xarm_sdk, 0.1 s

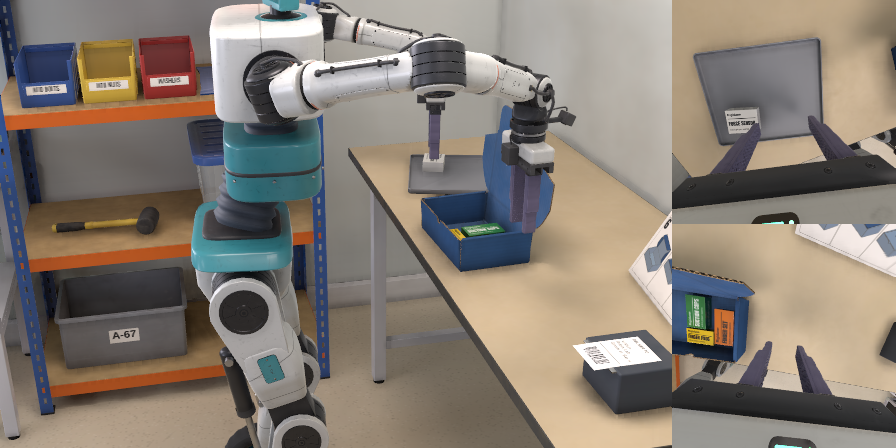R 511 -214 152, 0 0 -100, 17 -99 0, 44. L 458 419 90, -1 -1 -100, -15 -99 1, 89. Base. Camera 26 -1814 857, 7 92 -40, 100 -9 -2
right.set_servo_cartesian([511.5, -213.5, 152.0, -179.9, 0.1, 9.7])
right.set_gripper_position(293)
left.set_servo_cartesian([457.5, 419.5, 90.5, 179.2, 0.2, -8.9])
left.set_gripper_position(588)
base.move(0.0, 0.0, 0.0)

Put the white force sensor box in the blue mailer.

right.set_servo_cartesian([511.5, -213.3, 151.8, -179.9, 0.1, 9.7])
left.set_servo_cartesian([467.8, 472.1, 84.0, 180.0, -0.1, -11.9])
left.set_gripper_position(579)
base.move(0.0, 0.1, 0.0)
